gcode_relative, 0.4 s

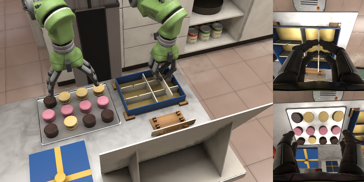R 400 -131 1011, 0 0 -100, -4 100 0, 126, tips 18 -74 147, 18 74 147, -18 74 147, -18 -74 147. L 369 190 941, 0 -7 -100, -4 100 -7, 0, tips 19 6 146, 18 -6 146, -18 -5 146, -18 7 145. Base. Camera 1014 -100 1630, -64 19 -75, 28 96 1

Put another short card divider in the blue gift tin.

T2 G91 G1 X0.3 Y-0.9 Z-17.6
